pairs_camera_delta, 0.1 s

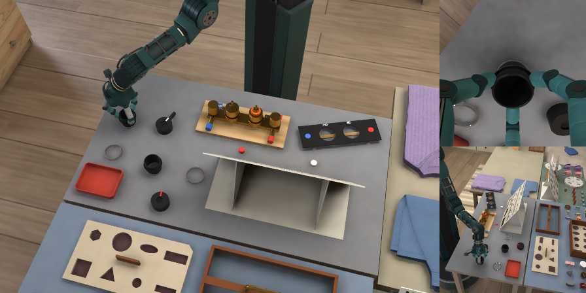R -313 -109 1574, 3 52 85, 100 -2 -3, 45, tips 0 -31 152, 27 16 152, -26 15 152. Base. Camera 1321, -3 -52 -85

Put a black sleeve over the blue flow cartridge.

position x=-1 y=-3 z=-5 grip=-15 thumb thumb_x=+0 thumb_y=+10 thumb_z=-3 index index_x=-14 index_y=-7 index_z=-5 middle middle_x=+13 middle_y=-7 middle_z=-5 | base forward=+0 left=+0 turn_left=+0.0
